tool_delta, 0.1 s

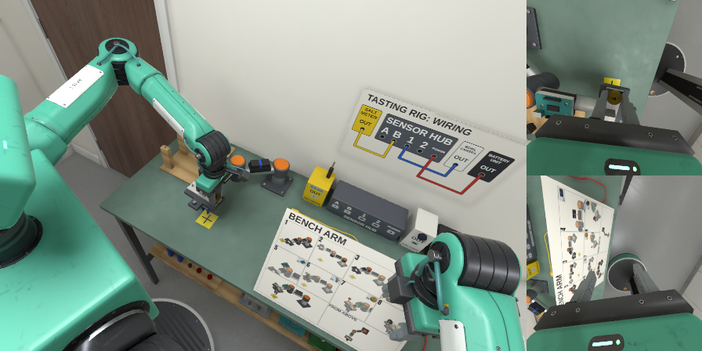R 290 513 139, -1 100 -1, -13 -1 -99, 70. L -77 703 506, 1 100 0, -49 0 -87, 25. Base. Camera 880, 8 76 65, 99 -10 0

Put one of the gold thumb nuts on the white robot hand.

R500500500 L500500501500500501490 B500500500
